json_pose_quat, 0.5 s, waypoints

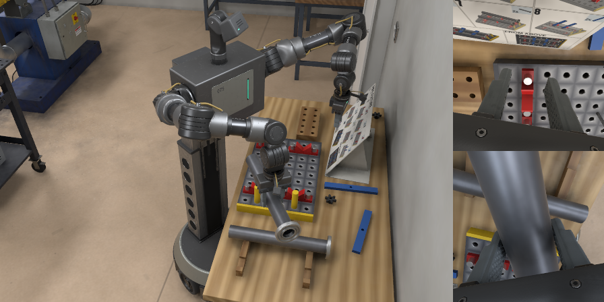R 560 -188 1120, 0 0 -100, -41 -91 0, 51. L 380 382 1082, -1 0 -100, 42 -91 0, 39. Base. Camera 1309 -964 2238, -61 47 -64, 64 77 -3
{"right": {"position": [0.560, -0.188, 1.120], "rotation": [0.001, 0.978, -0.211, -0.002], "gripper": 0.051}, "left": {"position": [0.380, 0.382, 1.082], "rotation": [0.001, -0.976, -0.217, 0.003], "gripper": 0.039}, "base": [0.000, 0.000, 0.000]}

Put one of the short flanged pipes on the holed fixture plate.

{"right": {"position": [0.557, -0.185, 1.126], "rotation": [0.001, 0.978, -0.210, 0.000], "gripper": 0.041}, "left": {"position": [0.375, 0.384, 1.082], "rotation": [-0.001, -0.975, -0.221, -0.001]}, "base": [-0.077, -0.007, 0.207]}
